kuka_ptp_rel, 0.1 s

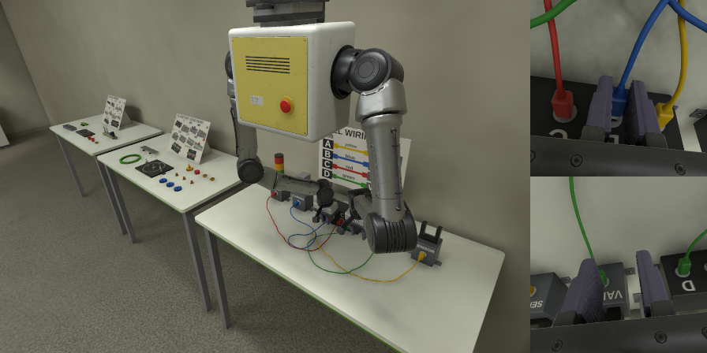R joints -22 23 -36 108 -4 -68 42, 201 -161 128, 20 1 -98, -2 100 0, 34. L joints -8 1 -38 78 -13 -62 43, 279 37 55, 21 1 -98, -1 100 0, 15. Torso joints 738. Base. Camera -674 -573 876, 61 64 -47, 70 -72 -6

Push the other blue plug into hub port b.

L: PTP_REL {A1 0.22, A2 -0.05, A3 0.06, A4 -0.20, A5 0.13, A6 0.01, A7 -0.10}
L: GRIP(0.1)
